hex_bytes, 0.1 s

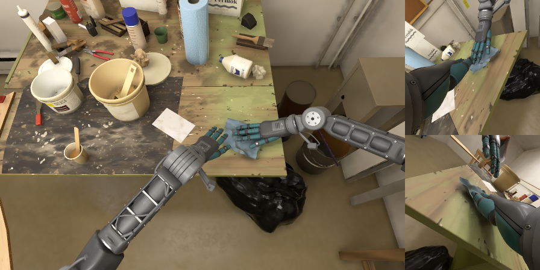R 194 824 392, -17 98 10, -98 -17 2, 34, tips 56 104 75, 27 148 91, 4 158 96, -18 146 96. L -11 731 287, -8 100 6, -54 0 -84, 29, tips 56 -104 74, 27 -143 97, 4 -153 101, -17 -145 98. Base. Camera 1587, -3 89 46, 100 4 0

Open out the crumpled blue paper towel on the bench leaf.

800800800800800800D038008008008007EE8087FF7EF8178027F480D800800800800800800B2C800800800800800800800800800800800800800800800
